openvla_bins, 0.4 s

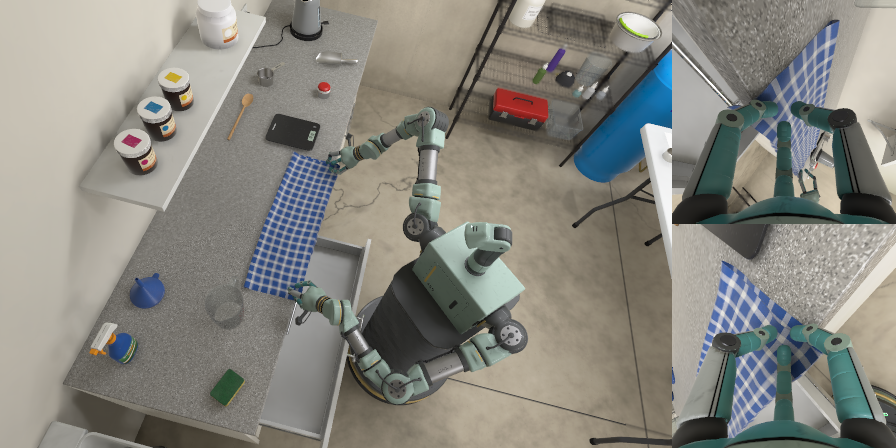R -20 -259 1798, -72 19 67, 64 53 55, 18, tips 0 -18 147, 15 8 147, -15 8 146. L -148 238 1483, -68 -19 71, -67 -25 -70, 18, tips 0 18 146, 14 -8 147, -15 -8 146. Camera 2348, 10 -50 -86

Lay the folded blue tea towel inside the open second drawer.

145 125 122 137 94 134 52 128 128 128 128 128 128 128 126 128 142 128 124 113 93 133 62 128 128 128 130 127 128 128 128 128
